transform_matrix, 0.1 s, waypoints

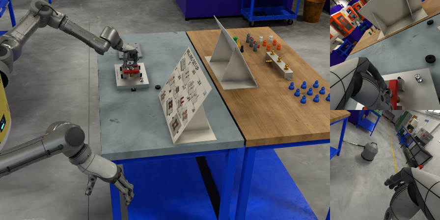R 502 -447 213, 0 0 -100, 94 -34 0, 104, tips 9 -10 133, 25 112 135, 6 113 135, -11 113 131. L 651 619 88, 1 1 -100, -86 -51 -1, 4, tips 17 -36 123, 18 -64 125, 7 -48 68, -11 -46 61. Base. Camera 530 -1290 1035, 13 83 -54, 99 -16 0
right matrix: 0.341 0.940 -0.001 0.502 0.940 -0.341 0.004 -0.447 0.004 -0.002 -1.000 0.213; gripper: 0.104; thumb: 0.009 -0.010 0.133; index: 0.025 0.112 0.135; middle: 0.006 0.113 0.135; ring: -0.011 0.113 0.131
left matrix: 0.508 -0.862 0.011 0.651 -0.862 -0.508 0.006 0.619 0.000 -0.013 -1.000 0.088; gripper: 0.004; thumb: 0.017 -0.036 0.123; index: 0.018 -0.064 0.125; middle: 0.007 -0.048 0.068; ring: -0.011 -0.046 0.061
base: 0.000 0.000 0.000

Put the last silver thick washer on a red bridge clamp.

right matrix: 0.341 0.940 0.000 0.502 0.940 -0.341 0.004 -0.448 0.004 -0.002 -1.000 0.213
left matrix: 0.507 -0.862 0.012 0.651 -0.862 -0.507 0.006 0.619 0.001 -0.013 -1.000 0.077; gripper: 0.000; thumb: 0.016 -0.042 0.121; index: 0.019 -0.058 0.122
